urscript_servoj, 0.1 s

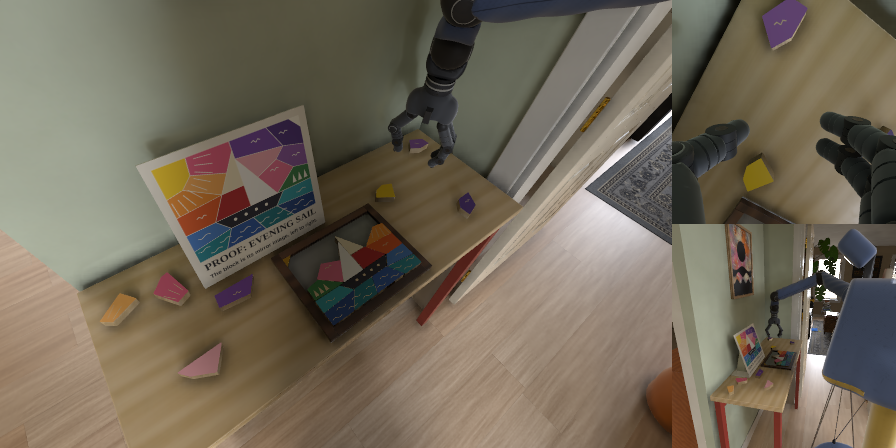R joints 114 40 -128 98 -66 11 -86, 816 -321 88, 5 -4 -100, -61 -79 0, 71, tips 0 -48 176, 15 46 178, -15 46 178. Torso joints 681. Base. Camera 249 84 629, 57 -21 -80, -26 -96 7
servoj([1.9849, 0.6896, -2.2297, 1.7151, -1.1467, 0.1896, -1.5073])
rq_move(136)
set_thumb([0.000, -0.048, 0.176])
set_index([0.015, 0.046, 0.178])
set_middle([-0.015, 0.046, 0.178])
set_torso([0.681])
set_base([0.000, 0.000, 0.0000])

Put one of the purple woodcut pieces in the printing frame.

servoj([1.9539, 0.6952, -2.2047, 1.6221, -1.1664, 0.1742, -1.7155])
rq_move(135)
set_index([0.015, 0.047, 0.178])
set_base([0.000, 0.000, -0.0005])
